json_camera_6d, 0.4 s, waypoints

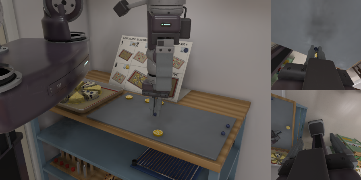R 58 -30 491, 1 93 37, -11 37 -92, 94. L 76 84 902, 0 93 37, 96 10 -26, 14. Base. Camera 480, -1 -93 -37
{"right": {"position": [0.058, -0.030, 0.491], "rotation": [0.994, 0.034, -0.101, -0.107, 0.370, -0.923], "gripper": 0.094}, "left": {"position": [0.076, 0.084, 0.902], "rotation": [0.276, -0.356, 0.893, 0.961, 0.103, -0.256], "gripper": 0.014}, "base": [0.000, 0.000, 0.000]}

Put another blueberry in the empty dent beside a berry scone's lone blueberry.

{"right": {"position": [0.058, -0.030, 0.491], "rotation": [0.994, 0.033, -0.101, -0.107, 0.371, -0.923], "gripper": 0.094}, "left": {"position": [0.009, 0.018, 1.032], "rotation": [0.291, -0.355, 0.888, 0.957, 0.101, -0.273], "gripper": 0.012}, "base": [0.000, 0.000, 0.000]}
